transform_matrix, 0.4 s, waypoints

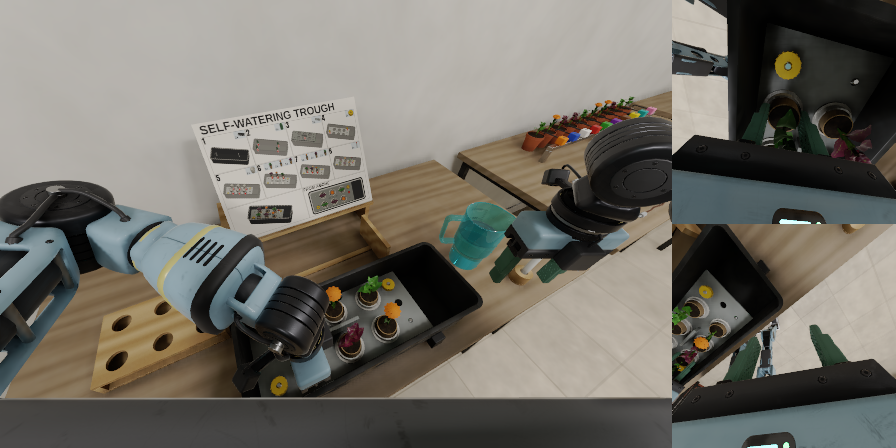R 350 -303 1073, 1 0 -100, 0 -100 0, 69. L 261 51 915, 0 0 -100, 91 42 0, 39. Base. Head 0 46. Camera 131 0 1414, 70 0 -72, 0 -100 0
right matrix: 1.000 -0.002 0.005 0.350 -0.002 -1.000 0.001 -0.303 0.005 -0.001 -1.000 1.073; gripper: 0.069
left matrix: -0.415 0.910 0.000 0.261 0.910 0.415 0.001 0.051 0.000 0.000 -1.000 0.915; gripper: 0.039
base: 0.000 0.000 0.000
head: -0.001 0.799

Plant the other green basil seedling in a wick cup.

left matrix: -0.415 0.910 0.001 0.261 0.910 0.415 0.000 0.051 0.000 0.001 -1.000 0.915; gripper: 0.053
